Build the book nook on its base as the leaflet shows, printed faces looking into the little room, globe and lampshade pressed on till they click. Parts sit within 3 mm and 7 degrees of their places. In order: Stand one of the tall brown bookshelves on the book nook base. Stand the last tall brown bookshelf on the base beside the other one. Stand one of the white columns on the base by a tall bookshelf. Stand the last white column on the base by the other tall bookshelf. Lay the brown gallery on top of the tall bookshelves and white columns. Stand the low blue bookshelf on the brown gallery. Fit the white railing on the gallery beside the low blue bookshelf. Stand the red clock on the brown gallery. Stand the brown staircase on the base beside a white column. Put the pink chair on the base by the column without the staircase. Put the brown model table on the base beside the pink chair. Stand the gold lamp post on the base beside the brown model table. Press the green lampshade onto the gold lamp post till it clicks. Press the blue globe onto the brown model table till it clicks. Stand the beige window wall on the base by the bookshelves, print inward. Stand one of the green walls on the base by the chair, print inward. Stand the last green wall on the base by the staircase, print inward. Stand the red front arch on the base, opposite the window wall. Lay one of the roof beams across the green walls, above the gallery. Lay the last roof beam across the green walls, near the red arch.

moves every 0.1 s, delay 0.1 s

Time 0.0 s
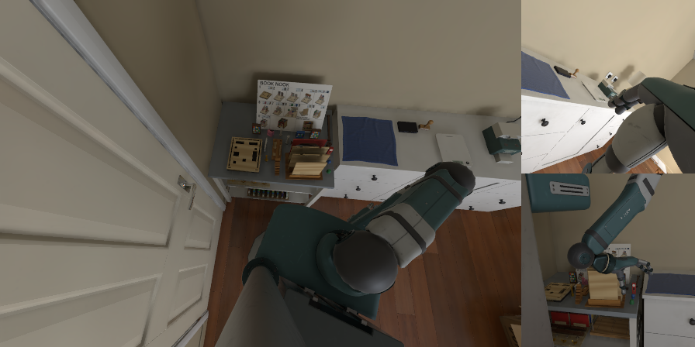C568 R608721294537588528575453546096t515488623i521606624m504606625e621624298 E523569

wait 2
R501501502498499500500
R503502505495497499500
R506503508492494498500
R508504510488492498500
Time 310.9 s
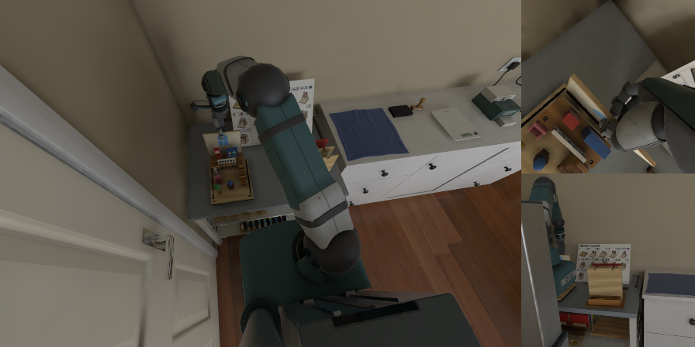C560 R460667390516579440481562576000t521559616i523572599m505574606e501564334 E490561

R500500500
hold
hold
R502500500
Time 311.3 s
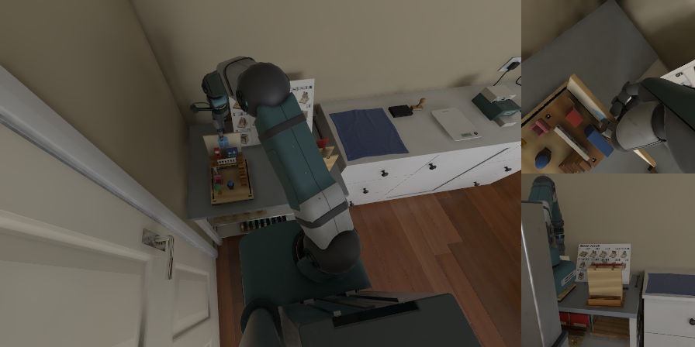C560 R460668389516579440481562576000t521559616i523572599m505574606e501564334 E490561

R503501499
R504501499
R504501499
R503502499
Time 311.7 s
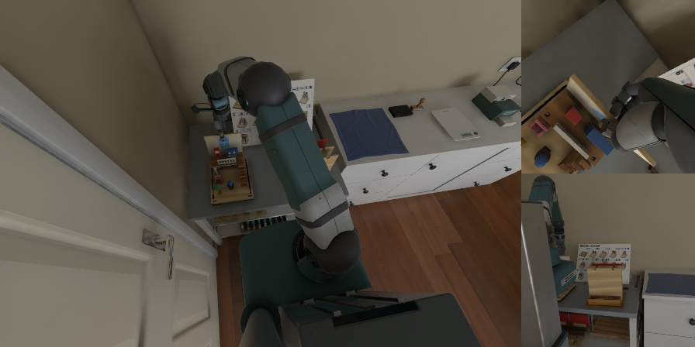C560 R461668389516579440481562576000t521559616i523572599m505574606e501563334 E490561

R501504500
R500505500
R500504500
R501505500
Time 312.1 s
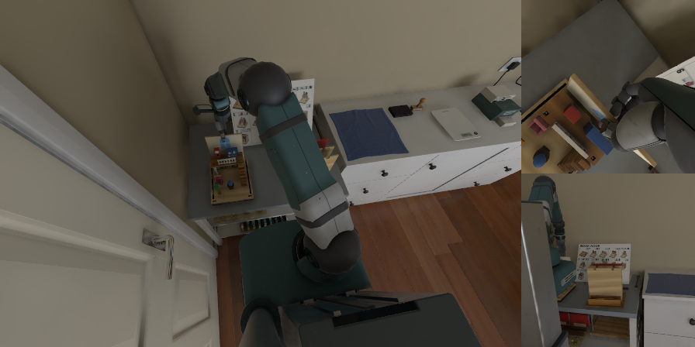C560 R462670389516579441481561576000t521559616i523571599m505574605e502564334 E490561

R501506500
hold
hold
hold
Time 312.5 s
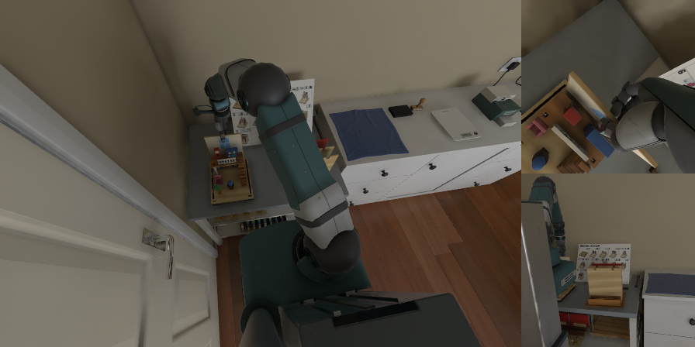C560 R462671389516579441481561577000t522559616i523571599m505573605e501564335 E490561

R501500499
R501498499
R501495499
R501494500
R500495500
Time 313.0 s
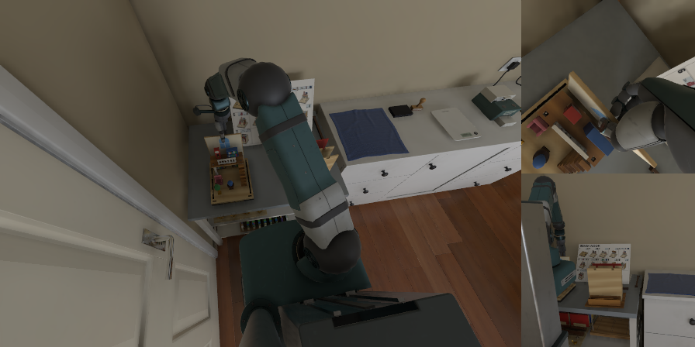C560 R462670389516579440481562576000t522559616i523572599m505574606e502564334 E490561

R500498500
hold
hold
R499500501500499500500
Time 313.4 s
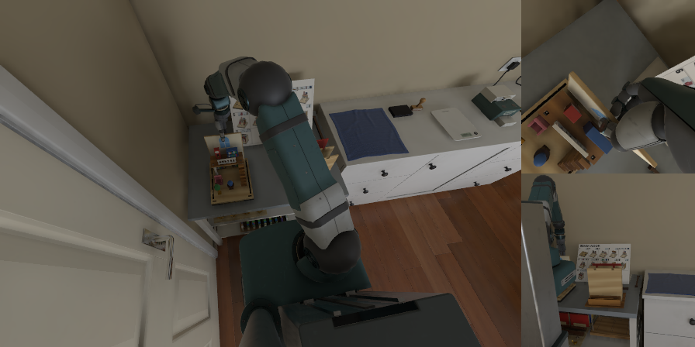C560 R462669389516579440481562576000t522559616i523572599m505574606e502563334 E490561

R498501501
R498501501500499500500
R498501501500499500500
hold
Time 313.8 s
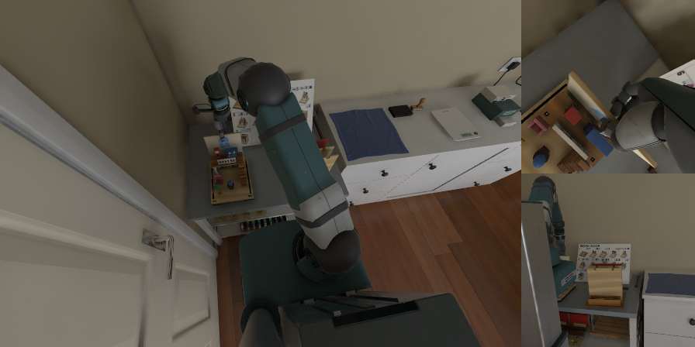C560 R461669389517579441480562576000t522559616i523572599m505574606e501564334 E490561

hold
hold
R500502500
R501504500
R501505500
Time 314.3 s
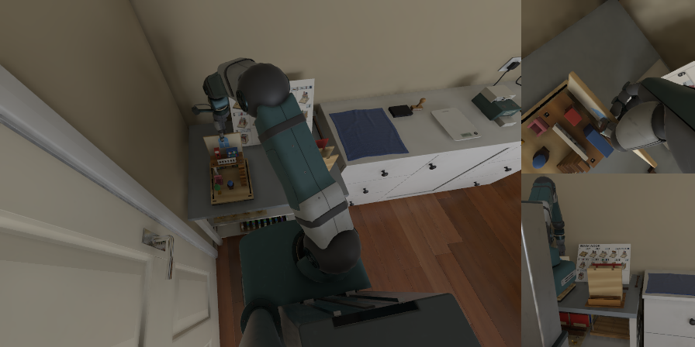C560 R461670389517579441480562576000t522559616i523572599m505574606e501565335 E490561

R500504500
R500502500
hold
hold
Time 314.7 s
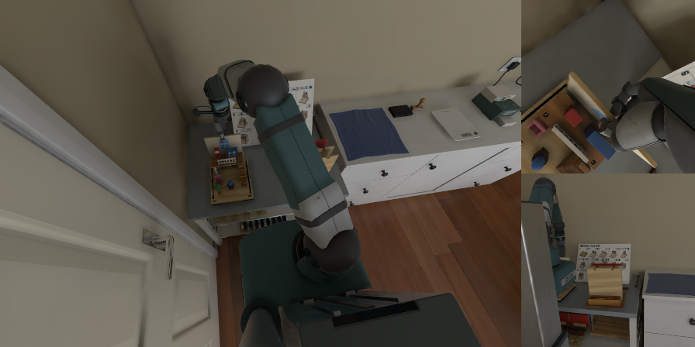C560 R461672389517579440480562576000t522559616i523572599m505574606e501565335 E490561

hold
R500502499
R500504498
R501504497
R501503497
